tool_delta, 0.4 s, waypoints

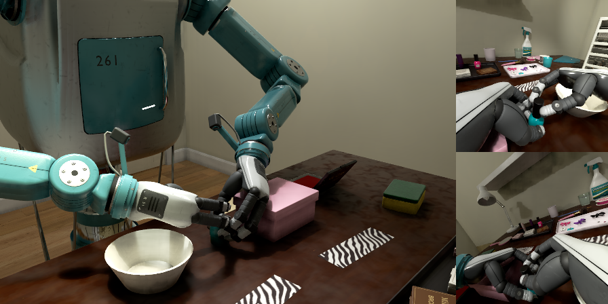R -17 303 637, 64 41 65, 71 0 -71, 13, tips 16 32 124, 24 60 126, 5 60 125. L -10 339 644, -59 70 -39, -55 0 84, 22, tips 15 -28 124, 21 -65 125, 5 -65 124. Camera 367, 0 31 95, 100 -1 0

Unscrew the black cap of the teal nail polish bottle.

R500500500500500500511t500494500i500508500m500507500 L497501502500499499484t500477492i500515495m499504499
